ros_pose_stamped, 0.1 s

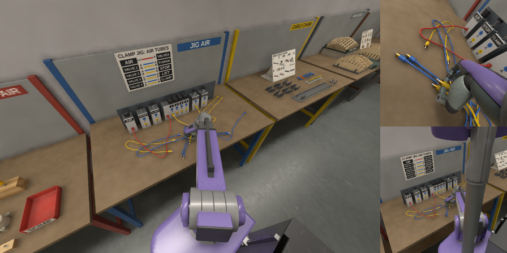R 483 -291 33, -14 -2 -99, 80 58 -12, 0, tips 18 35 105, 19 57 104, 7 33 70, -8 29 64, -17 31 56. Base. Camera 16 117 838, 51 -45 -73, -66 -75 0
pose: {position: {x: 0.4832, y: -0.2908, z: 0.0334}, orientation: {x: -0.455, y: -0.888, z: 0.039, w: 0.059}}
gripper: {position: 0.0000}
thumb: {thumb_x: 0.0178, thumb_y: 0.0353, thumb_z: 0.1045}
index: {index_x: 0.0190, index_y: 0.0573, index_z: 0.1040}
middle: {middle_x: 0.0069, middle_y: 0.0325, middle_z: 0.0699}
ring: {ring_x: -0.0080, ring_y: 0.0289, ring_z: 0.0640}
little: {little_x: -0.0172, little_y: 0.0314, little_z: 0.0563}
base: {forward: 0.0000, left: 0.0000, turn_left: 0.000}

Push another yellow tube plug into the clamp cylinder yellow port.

thumb: {thumb_x: 0.0179, thumb_y: 0.0422, thumb_z: 0.0996}
index: {index_x: 0.0211, index_y: 0.0473, index_z: 0.0979}
middle: {middle_x: 0.0069, middle_y: 0.0319, middle_z: 0.0705}
ring: {ring_x: -0.0082, ring_y: 0.0292, ring_z: 0.0628}
little: {little_x: -0.0164, little_y: 0.0305, little_z: 0.0578}
base: {forward: 0.0000, left: 0.0002, turn_left: 0.000}
